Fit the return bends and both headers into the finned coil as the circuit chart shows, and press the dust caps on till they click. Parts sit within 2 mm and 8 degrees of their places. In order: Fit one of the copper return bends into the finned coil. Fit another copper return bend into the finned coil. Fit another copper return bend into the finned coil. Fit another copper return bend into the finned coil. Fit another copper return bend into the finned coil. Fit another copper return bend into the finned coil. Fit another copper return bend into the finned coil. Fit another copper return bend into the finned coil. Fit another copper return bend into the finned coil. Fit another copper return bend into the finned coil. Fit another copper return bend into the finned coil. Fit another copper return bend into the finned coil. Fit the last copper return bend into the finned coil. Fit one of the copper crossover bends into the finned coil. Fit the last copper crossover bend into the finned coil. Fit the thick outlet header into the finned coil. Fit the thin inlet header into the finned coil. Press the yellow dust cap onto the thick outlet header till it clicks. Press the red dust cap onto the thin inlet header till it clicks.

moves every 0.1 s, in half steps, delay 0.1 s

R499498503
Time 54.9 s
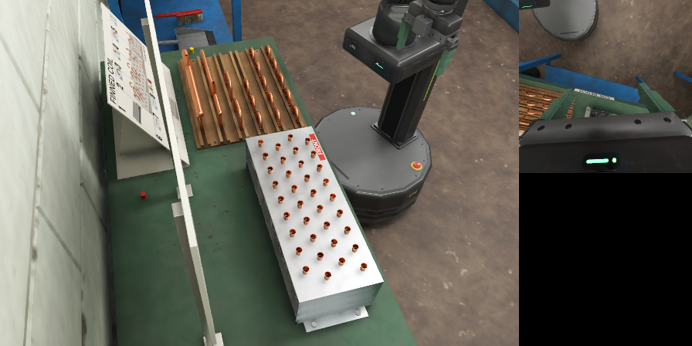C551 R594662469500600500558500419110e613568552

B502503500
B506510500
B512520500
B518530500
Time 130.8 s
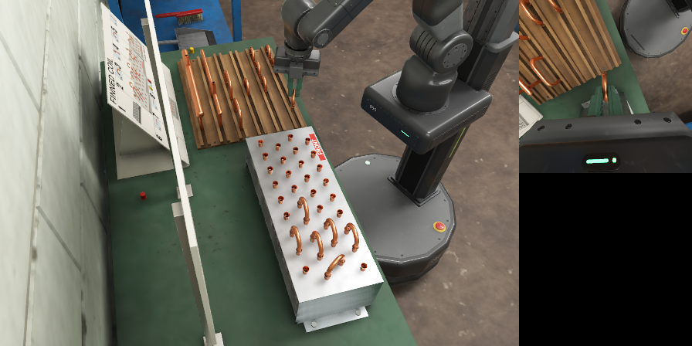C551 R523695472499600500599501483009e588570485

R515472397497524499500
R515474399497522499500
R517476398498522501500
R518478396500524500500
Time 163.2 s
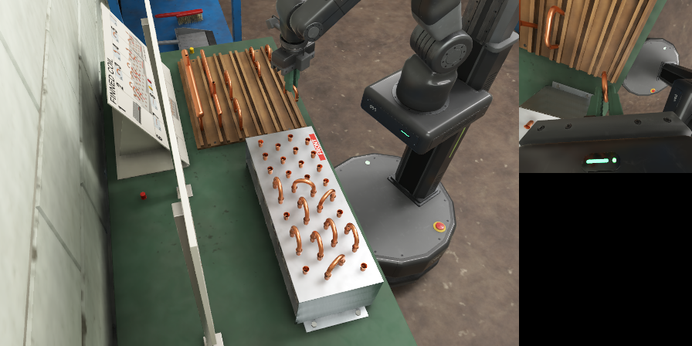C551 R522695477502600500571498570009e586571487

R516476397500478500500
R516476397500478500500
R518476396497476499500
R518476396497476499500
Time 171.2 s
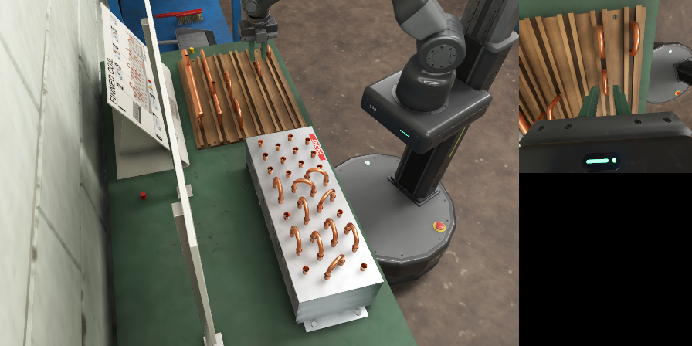C551 R498716541500600500597500526026e553588514

R502520499
R501524497
R502522499501500502474
R502516499
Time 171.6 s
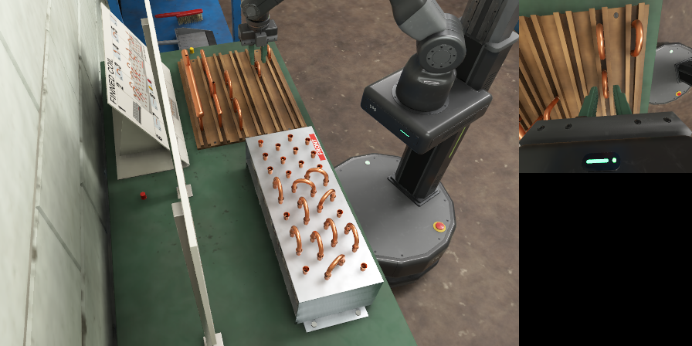C551 R498720541500600500597500526026e551589515

R502508499
hold
hold
hold
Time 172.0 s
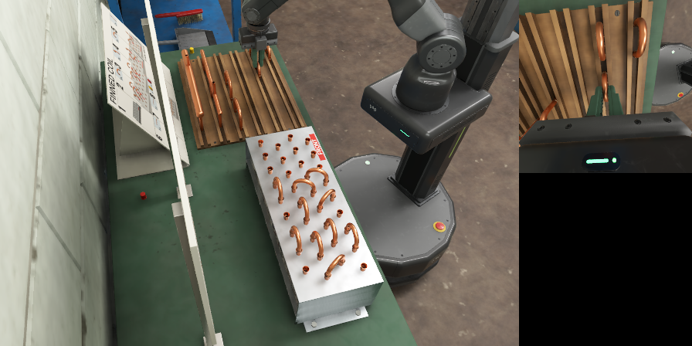C551 R498722541499600500597500526009e550590515

hold
R502480499
R502460495500498500500
R507442476500494500500
R511436452499488498500
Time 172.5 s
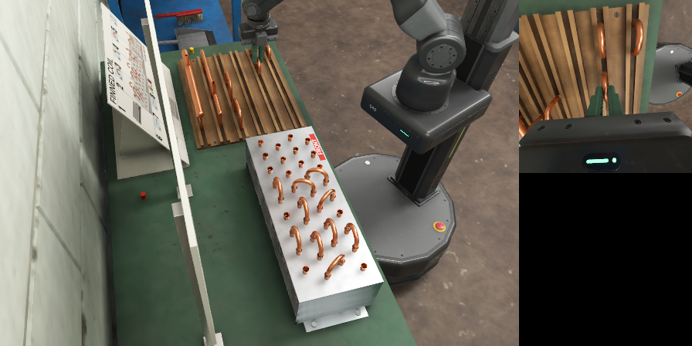C551 R499715539500600500596500527009e555586513

R513440423501480497500
R517454405501476497500
R520462395499474498500
R522464395497474499500
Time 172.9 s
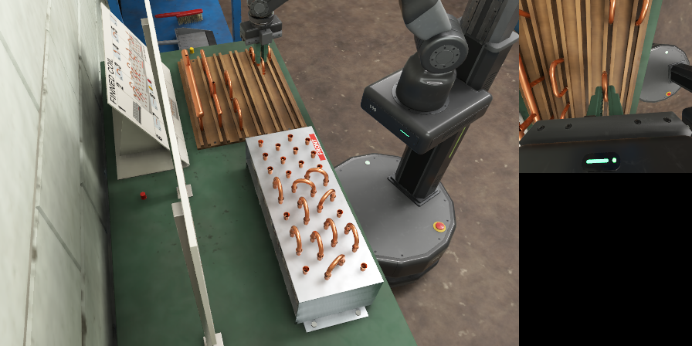C551 R502704520501600501590499543009e564580503

R521466393497474499500
R521470393498474501500
R521472391498472501500
R521470391497472499500
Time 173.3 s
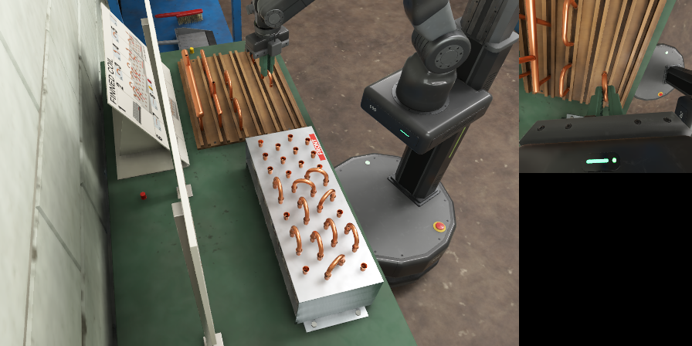C551 R505698500501600501582499558009e571576495

R521472393499472498500
R521472393500474500500
R521472391498474501500
R521470391497472499500
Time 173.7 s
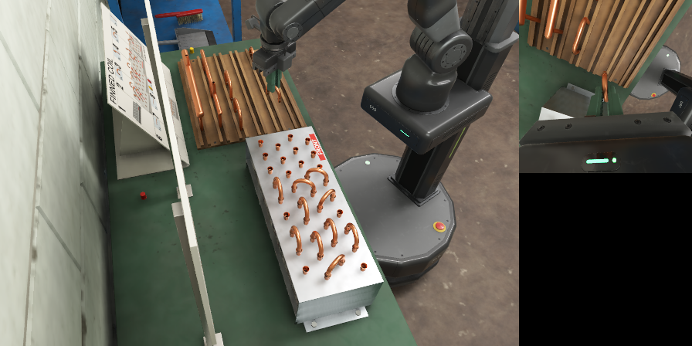C551 R510692473501600501566499575009e579573485

R521470393497472499500
R521472393498474501500
R520474393498474501500
R521476393498472501500
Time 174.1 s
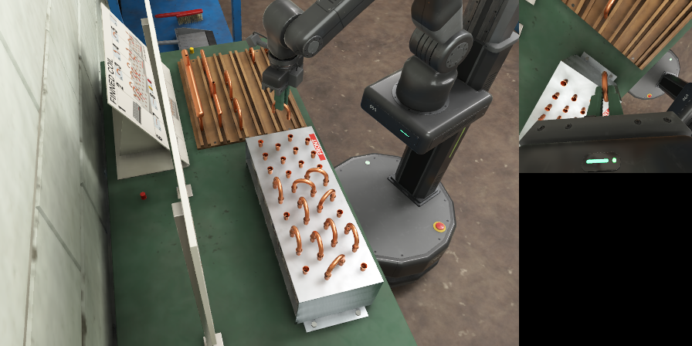C551 R514687453501600501552499586009e583573480

R521478391498472501500
R520482393498474501500
R519496409498476501500
R514512427498482501500
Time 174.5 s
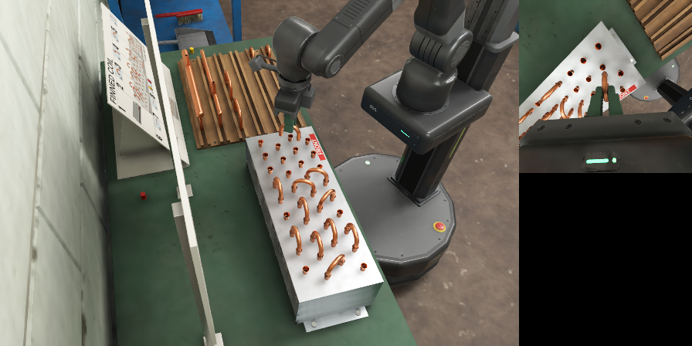C551 R518683428500600501531499595009e585575469

R510526456498490501500
R505534483
R501524497498498501500
hold
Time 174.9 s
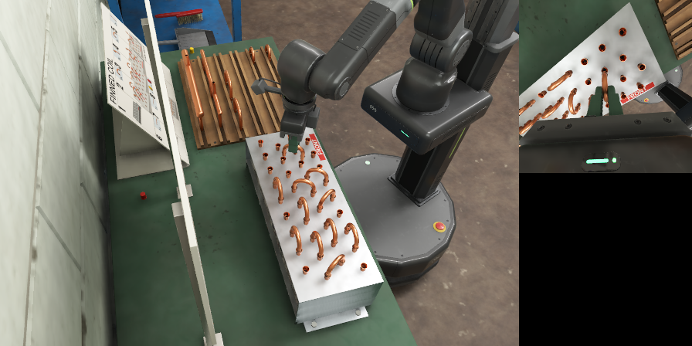C551 R519689422500600500527500596009e583578465

hold
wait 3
R501498504
hold
R501500504
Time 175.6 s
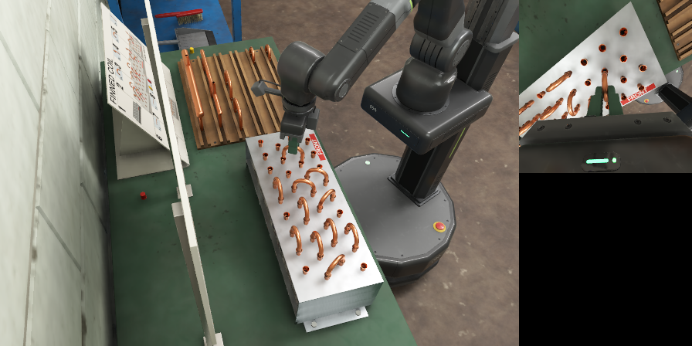C551 R519689422500600500526500596009e583578465

hold
hold
hold
R500502500
R500508500
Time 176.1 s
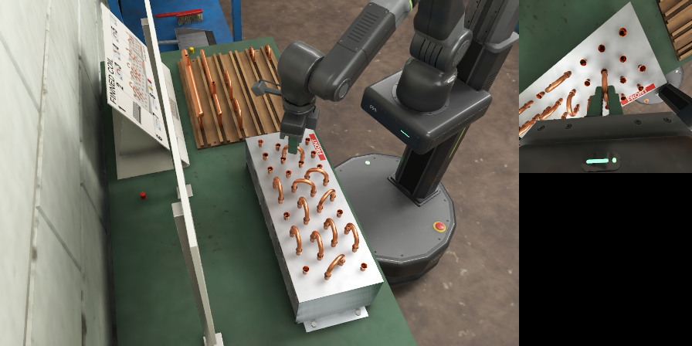C551 R519689422500600500526500596009e583578465

R500510500
R501510502
R501508502
R501510502
